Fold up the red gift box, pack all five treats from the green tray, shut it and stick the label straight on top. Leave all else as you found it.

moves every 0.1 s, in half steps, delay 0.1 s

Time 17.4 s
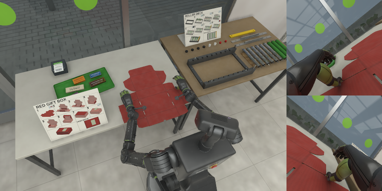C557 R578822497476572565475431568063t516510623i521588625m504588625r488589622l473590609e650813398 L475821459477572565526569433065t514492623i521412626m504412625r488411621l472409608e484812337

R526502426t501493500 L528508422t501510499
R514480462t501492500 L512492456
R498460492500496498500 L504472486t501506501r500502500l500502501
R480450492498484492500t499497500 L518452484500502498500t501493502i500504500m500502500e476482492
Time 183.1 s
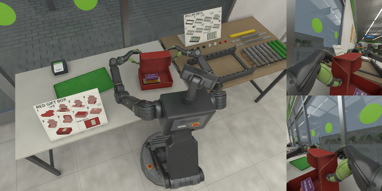C557 R559775535416548477450446568068t514506624i520589626m504589626r488589622l472591608e645785466 L500776526588548505475554420070t514497624i521411626m504411625r488411622l473412610e469785435

R510522450500506500500t503529494i500483499r500498500 L504520452500492498500t502475498i500510500m500506499r500504500l500501500e482540444
R510518448512494510500t502516495i500483497m500489499r500494500l500494500 L508516450514506494500t503466494i500517499m500510499r500504500l500502500
R508524452516484512500t500498500i500495499m500498500r500498500l500498500 L512516458520516494500t503470493i500516498m500511499r500505500l500505500
R508528458514480510500t498493502i500499500m500501500r500497500l500499500 L510524462516520496500t502484496m500506499
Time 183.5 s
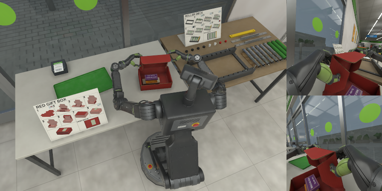C557 R560779526415548480453445569025t517537621i521578626m504577624r488585622l472586609e651791460 L502780517588547508477555420043t515476623i521418626m504417624r488415622l473413610e467793425

R506534464508480504500t498491503i500504501m500506501r500502500l500502500 L508530464508520498500t500494499i500514498m500509499r500507500l500506499
R502534466502482498500t498492502i500505500m500505500r500502500l500502500 L506534464500518502500t498502502i500510499m500506500r500512500l500511499
R500532468498486488500i500503500m500501500r500499500l500498500 L508536466492514512500t497506503i500507500
R500534470494492476500i500499500m500498500r500495500l500495500 L510538470486508522500t497508502i499502500m500500501r500507500l500506500
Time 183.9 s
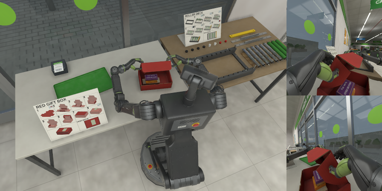C557 R561785518416546471446439558036t516529623i521580626m504580625r488584622l472586609e650796456 L504785510589545499468561428023t517466621i522426625m504428624r488423622l473422609e469796423

R500536474494500468500t499498500i500497500e536474504 L510542474482500528500t498504501i499502500m500501501r500505500l500504500
R500540476494508466500i500497500e542472500 L510546476482492530500i500501500
R502530482496510476500e530480498 L508534482488490524500t500500501i500500501m500501500r500501500
R500512492t500502500 Lt501499500i500499500
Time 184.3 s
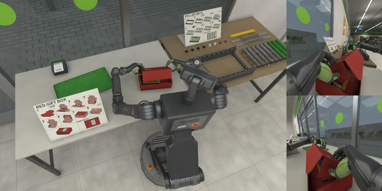C557 R561794512428561468435455561040t515524623i521578626m504578625r488579622l472581609e657791456 L505794504580560493458547422031t514475624i521428625m504428625r488429622l473430609e464796418

Rt502503500 L502510496r499502499
Rt503504500 L502508498496500500500t503498500r499502499
Rt503506499 Lt503498500r499501499
L500500496496498502500i500499500
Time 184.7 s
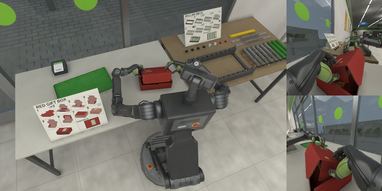C557 R562796511430564469434458562041t514522624i521578626m504578625r488579622l472581609e658790455 L505796503577564494458543420034t512477624i521428625m504427625r488427622l473430609e463796416

Rt503507499 L486482486494490510500t503502500i500497501m499498501r500498500l499496501
Rt503507499 L474462472490482522500t503504500i500496500m499498500r500497500l500493501
L486456460488472532500t502518500i500485500m500484500r500485500l500480499
L512464456488464538500t501506500i500497500m500496500r500496500l500491500
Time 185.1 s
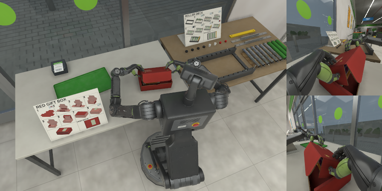C557 R562796511430564469434458562036t517527623i521578626m504579625r488579622l472581609e658790455 L502793501572569496460537416038t514479624i521425625m504426625r487425622l472426610e458793412

Rt500503499 L536478458488460540500t500514500i500488500m500488500r500488500l501490499
R500500498 L550486466492460540500t500504500i500497500m500497500r500496500l500497500
Rt499501500m500498500 L566500482498462536500t500515500i500485500m500485500r500485500l500489497
Rm500497499 L574512500504464532500t500503500i500498500m500497500r500497500l500497499
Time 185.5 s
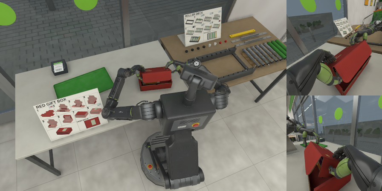C557 R562796511430564470434458562035t517529623i521578626m504580625r488579622l472581609e658790455 L507788492548587507477520405065t515493625i521413626m504413626r487413622l473411609e449785404

Rt499500500 L560522510502476522500
L536528516502490512500m500505499
L512526516516504504500
Rm500501500 L498516514530512498500t500498500m500502500r500504500l500503501
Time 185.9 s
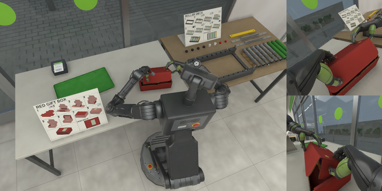C557 R562796511430564469434458562037t515526623i521578626m504577624r488579622l472581609e658790455 L519793495530594517491521403072t515498625i521410626m504409625r487409622l473408608e455790412

Rm500501501 L492508508524510496500t500494500i500503500r500505500l500504501
L494502504510504498500t500493500i500504500m500501500r500505500l500505501
Rt501502500 Li500504500m500502500r500504500
Lt500494500i500505500m500503500r500504500l500503500
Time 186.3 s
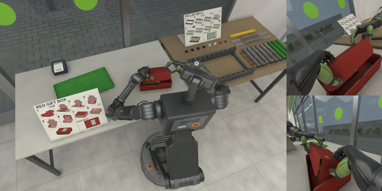C557 R562796511430564469434458562037t514526623i521578626m504578625r488579622l472581609e658790455 L518795497533590528486534407067t516494625i521412625m504411625r487414622l473413609e454791407

Rt501501500 Lm500503500
Lt500494500i500505500m500503500r500501500l500502500
Rt501500500 Lt500494500m500503500l500502500
R504494498 L498504496i500506500l500502500
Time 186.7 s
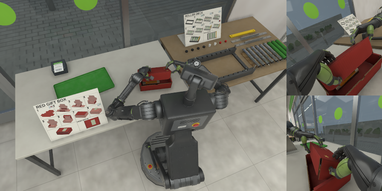C557 R562796511430564469434458562036t515527623i521578626m504578625r488579622l472581609e658790455 L518795497533590528486534407063t515491625i521414625m504413625r487416622l473416609e454791407

R524478502502502498500t501500501 L498512488504500500500t500495500m500504500r500501500l500502500
R542462504504504492500t501499501i500502500m500503500r500502500l500503500 L496522482t500496500i499505500m500503500
R536460490514508480500t500491501i500503500 L496526482498500500500t500499500i499504500
R520464474522512468500t499488501i500503500m500503500r500503500 L498524484488500500500i500502500m500501500
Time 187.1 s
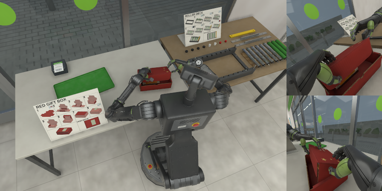C557 R566792512431566471434459563037t516526624i521578626m504579625r488579622l472582609e662788455 L518797496533590530486536408059t516489625i521416625m504414625r487416622l473418609e454792404

R512466468528514462500t499488500i500504500m500503500r500503500l500502500 L500510486470496504500i500499500m500501500r500501500
R510468470528514460500t500491500m500503500r500504500l500503500 L502498486458492506500t500501500i501497500m499500500r500499500l500499500
R510468472528514462500t500493500i500504500m500504500r500504500l500504500 L504502486456492506500t500503500i500495500m500498500r500498500l500496500
R510472478524514466500l500502500 L504518486456496506500r500498500
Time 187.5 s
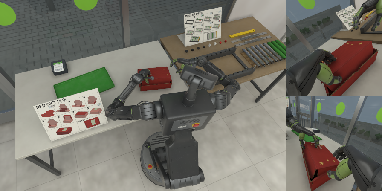C557 R571786507449586491430465562055t515513624i521583626m504583625r488583622l472586609e671776456 L518800492530594514488518402060t516489625i521416625m504413625r488415622l473418609e454790409

R508482486514508480500 L502526490456502504500l500498500
R502492494506502492500 L502520496458504504500
Rt500499500 L504482500474504504500m500501500
R500498500500500500500 L498444502496506500500r500503500
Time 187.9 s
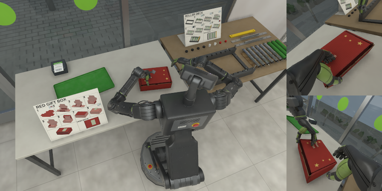C557 R573783505464593505429469563062t515509625i521585626m504585625r488586622l472588609e672771457 L518804490526595481488484402065t516492625i521412625m504411625r488411622l473415609e459786423

R500498498 L464438504520516496500t500501500m500501500r500501500l500498500
L428448504536528492500t499500500r500502500l500497500
L414456504542534492500t500493500i500504500m500502500r500501500
L414458504544536492500t499500500i499500500m500501500
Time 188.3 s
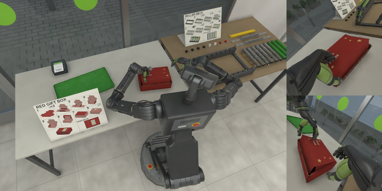C557 R573783505464593505429469563062t515508625i521585626m504585625r488586622l472588609e672771457 L511793491527596490476496403065t516492625i521412625m504412625r488413622l472413609e453783418

L418458504544536490500t500491499i500505500m500503500e472496434
L426460504540532492500t500503500i500501500m500502500
L456474502526520496500
L486490500t500505500i500499500
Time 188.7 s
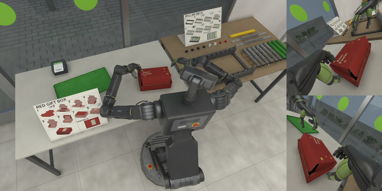C557 R572783505464593505429469563062t515508625i521585626m504585625r488586622l472588609e672771457 L494785493533594512453527416056t515487624i521416626m504414625r488414622l472412609e446781404

L500498500i500499500
hold
R490500496t500507500i500494500m500493500r500493500l500493500
R448504488504504492500t500512500i500489500m500488500r500488500l500488500
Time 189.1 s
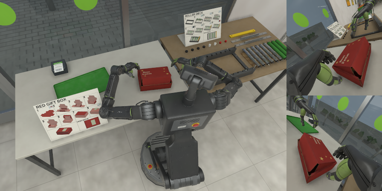C557 R573783505464593505429469563062t515508625i521585626m504585625r488586622l472588609e672771457 L492783494534593515451531419062t515492624i521415626m504415625r488414622l472412609e446781403

R404510478506510486500i500489500m500488500r500488500l500489500
R380510474508512484500t500510500i500488500m500488500r500488500l500490500
R378508472510512484500t500503500i500493500m500495500r500494500l500496500
R382508472510512486500t500503500i500493500m500495500r500494500l500496500
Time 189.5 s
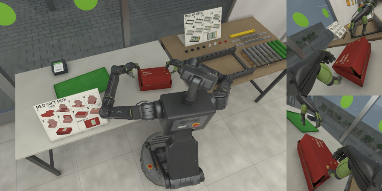C557 R556785502472596509430473566037t515520625i521573626m504572625r488572622l473574610e656775468 L492784494534593515451531419062t515492624i521415626m504415625r488414622l472412609e446781403

R394514474510512486500t500504500i500493500m500495500r500494500l500495500
R428530474506508490500t500505500i500493500
R466544476504504496500t500506500i500493500m500495500r500494500l500495500e464516498
R494550478t500505500i500493500m500495500r500494500l500494500e498522488
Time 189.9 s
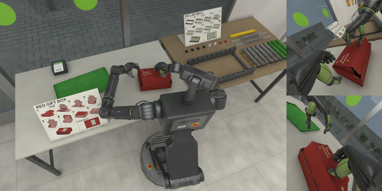C557 R534789497483597517433476570024t515525625i521563626m504565625r488564622l473568610e630777475 L491784494534593515451531419062t515492624i521415626m504415625r488414622l472412609e446781403

R506546480t501505500i500493499m500495500r500494500l500494500
R508544484t501505500i500493499m500495500r500494500l500494500
R504544490t501504500i500494500m500495500r500494500l500494500
R502542492t500504500m500495500r500494500l500494500
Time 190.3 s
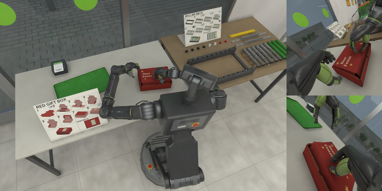C557 R534800493483597518433476570009t515533624i521555625m504559625r487557622l473561610e631783472 L492784494534593515451531419062t515492624i521415626m504415625r488414622l472412609e446781403

R504540494t500504500i500497500m500495500l500494500
R504524496500500500500t500504500m500495500
Rt501504500m500496500
R502508502t501503501
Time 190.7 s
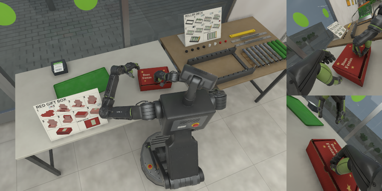C557 R534806492483597518433475570000t514539624i521551626m504553625r487552622l472554610e633786469 L492783493534593515451531419062t515492624i521415626m504415625r488414622l472412609e446781403

Rt501503501
Rt502506498i500495498m500498499
R502510498t502514494i499491496m500496498
R504510496t503523489i499487494m500493496
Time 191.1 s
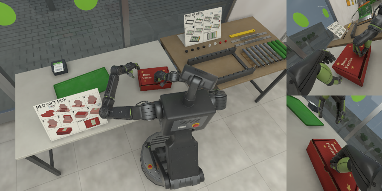C557 R534806492483597518433476570000t514541624i521551626m504550625r487551622l473554610e633786469 L492783493534593515451531419062t515492624i521415626m504415625r488414622l472412609e446781403

R504510494t506535479i498479489m501490494
R504508496t507534481
R502504496t506531482i497480490
R502498496
